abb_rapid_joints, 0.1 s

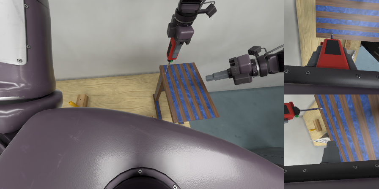R joints 123 79 -116 115 -61 43 -41, 422 -210 568, 0 71 -71, 0 -71 -71, 0. L joints 135 -2 -123 80 -64 49 -79, 500 -31 608, 1 -1 -100, -93 -35 -1, 42. Torso joints 943. Base. Camera 110 13 913, 42 11 -90, 25 -97 0
T_ROB_R: MoveAbsJ [123.2,78.9,-115.8,114.7,-61.0,43.1,-41.0], vmax, fine, tool0;
T_ROB_R: g_MoveTo 0.0;
T_ROB_L: MoveAbsJ [134.9,-1.9,-122.8,79.8,-64.1,49.2,-79.0], vmax, fine, tool0;
T_ROB_L: g_MoveTo 41.8;
Set_torso [943.2];
Set_base [0.0,0.0,0.0];

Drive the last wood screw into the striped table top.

T_ROB_R: MoveAbsJ [123.2,78.4,-115.8,114.1,-61.0,43.4,-41.0], vmax, fine, tool0;
T_ROB_R: g_MoveTo 0.1;
T_ROB_L: MoveAbsJ [133.2,-2.2,-123.3,80.0,-63.4,48.3,-79.0], vmax, fine, tool0;
T_ROB_L: g_MoveTo 31.9;
Set_torso [941.8];
Set_base [0.0,0.1,0.0];
